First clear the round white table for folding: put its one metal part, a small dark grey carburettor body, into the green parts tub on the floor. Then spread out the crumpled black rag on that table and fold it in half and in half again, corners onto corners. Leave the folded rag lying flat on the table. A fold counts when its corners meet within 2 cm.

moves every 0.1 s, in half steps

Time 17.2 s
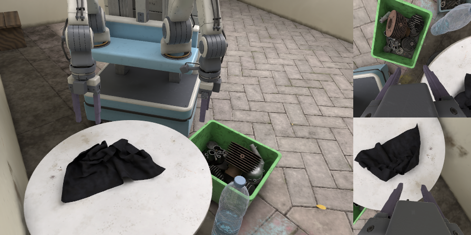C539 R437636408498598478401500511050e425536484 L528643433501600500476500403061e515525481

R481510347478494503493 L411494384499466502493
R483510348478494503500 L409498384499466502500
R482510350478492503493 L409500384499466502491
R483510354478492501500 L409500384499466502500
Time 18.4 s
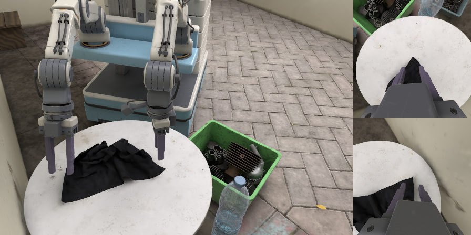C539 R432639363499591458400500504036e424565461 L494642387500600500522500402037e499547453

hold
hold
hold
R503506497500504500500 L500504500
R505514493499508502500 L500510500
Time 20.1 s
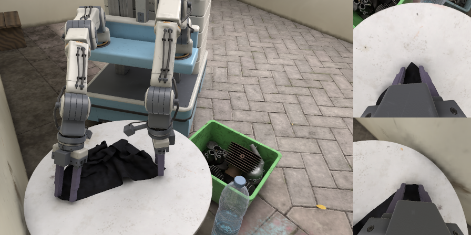C539 R432658358485588455405500531036e429584456 L494659386500600500522500402037e499555448

hold
R495506502
hold
hold
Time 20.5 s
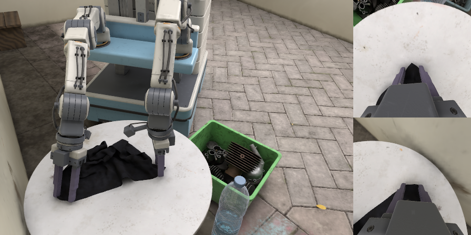C539 R431658358485588455405500531036e428584456 L494660386500600500522500402037e499555447

hold
R499506502500500500497 L500502500500500500497
R499506502500500500490 L500504500500500500490
hold
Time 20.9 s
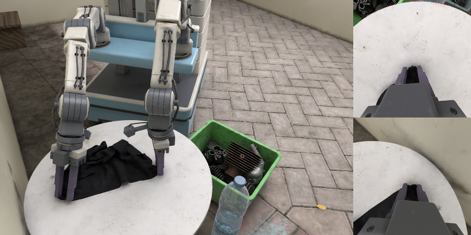C539 R431658358485588455405500531026e428583456 L494660386500600500522500402028e499555447

hold
hold
R499506502502500501493 L500502500500500500490
L500502500500500500490
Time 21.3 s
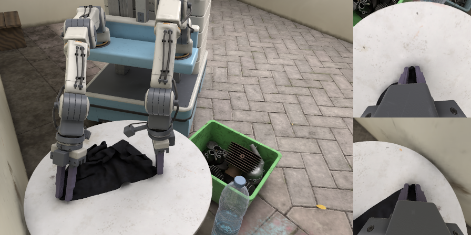C539 R431658358485588455405500531019e428583456 L494660386500600500522500402018e499555447

L500502500500500500503
hold
hold
R501506503501500498493 L500502500501500498490
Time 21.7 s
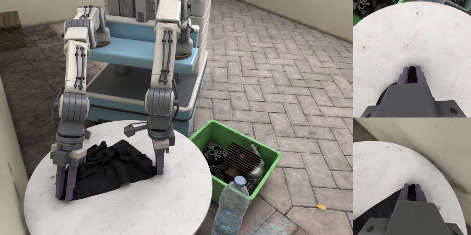C539 R431658358485588455405500531013e428583456 L494660386499600500522500402021e499555447

L500502500501500498490
hold
R501506503502500501500 L500502500500500500503
hold
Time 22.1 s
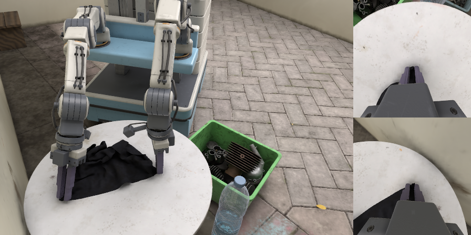C539 R431658358486588455405500531013e428583456 L494660386500600500522500402014e499555447

R501506503502500501495 L502502501500500500493
L502502501500500500493
R499506502500500500503
L500502500500500500505
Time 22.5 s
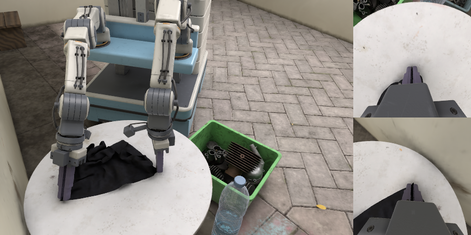C539 R431658358485588455405500531007e428583456 L494660386500600500522500402004e499555447

R499506502502500501495 L499502502500500500495
hold
hold
hold
L500502500
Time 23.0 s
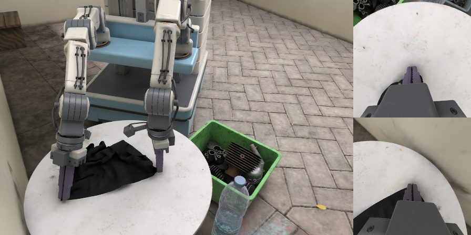C539 R431658358485588455405500531003e428584456 L494660386500600500522500402002e499555447

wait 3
R499496502501500496500 L501492498500502500500
R499484502501498492500 L501480498500504500500
R499464502501498485500 L502458494500508500500
R499440502501496479500 L503436491500512500500
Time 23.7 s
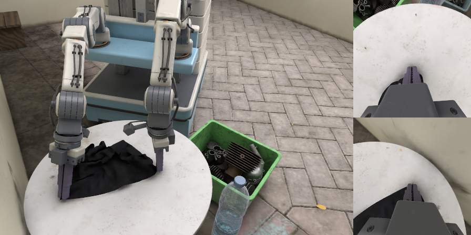C539 R431657358488589455405503531003e427581457 L494657386500600500520500402002e499554448

R497424501502498477500 L504420489500516500500
R495416502500498475500 L505412485500520500500
R493410502500504477500 L507406475496528499500
R490404503496508480500 L511402463494538498500
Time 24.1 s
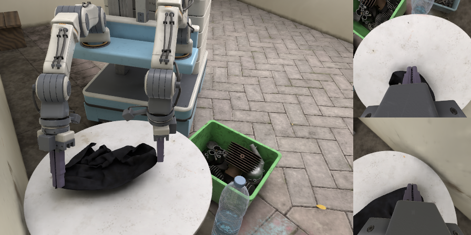C539 R430644358500590456406515530003e422573458 L495644384500600499509499400002e500550451

R489396502495514483500 L511396449491548497500
R487390502493520485500 L513392439491554497500
R483388500492522487500 L514390435488558498500
R482390502492524487500 L515390433486560497500
